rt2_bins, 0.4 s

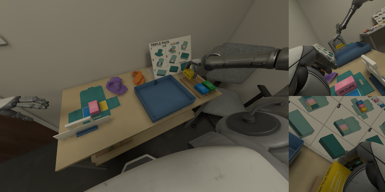R 585 -594 105, 0 0 -100, 100 0 0, 89, tips 10 0 134, 25 104 136, 6 104 136, -11 104 132. L 547 399 152, -12 -50 -86, -10 86 -49, 104, tips 9 10 133, 25 -112 135, 6 -112 136, -11 -113 131. Base. Camera 126 -28 589, 59 -23 -78, -36 -93 0

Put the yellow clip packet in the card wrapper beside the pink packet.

0 128 216 142 128 128 132 74 127 128 128 128 128 128 128 128 128 128 128 128 128 128 128 128 128 128 0 128 128 128 128 128 128 128 128 128 128 128 128 128 128 128
